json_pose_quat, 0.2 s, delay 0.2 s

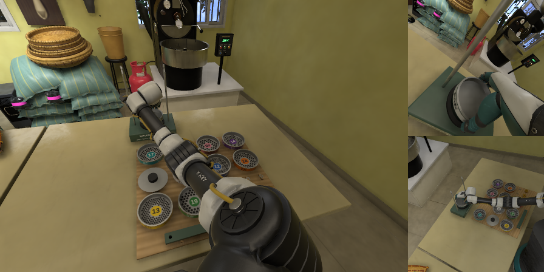R 605 -598 89, 5 -5 -100, 70 -71 7, 96, tips 16 -10 123, 21 113 119, 4 111 124, -13 107 121, -28 106 101. Base. Head -62 38. Camera 68 -81 589, 32 -69 -65, -88 -47 6
{"arm": {"position": [0.605, -0.598, 0.089], "rotation": [0.033, 0.925, 0.378, 0.013], "gripper": 0.096, "thumb": [0.016, -0.010, 0.123], "index": [0.021, 0.113, 0.119], "middle": [0.004, 0.111, 0.124], "ring": [-0.013, 0.107, 0.121], "little": [-0.028, 0.106, 0.101]}, "base": [0.000, 0.000, 0.000], "head": [-1.078, 0.671]}

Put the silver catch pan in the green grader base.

{"arm": {"position": [0.604, -0.597, 0.073], "rotation": [0.036, 0.925, 0.378, 0.014], "gripper": 0.092, "thumb": [0.015, -0.001, 0.125], "index": [0.021, 0.109, 0.121], "middle": [0.004, 0.103, 0.125], "little": [-0.028, 0.106, 0.102]}, "head": [-1.076, 0.670]}
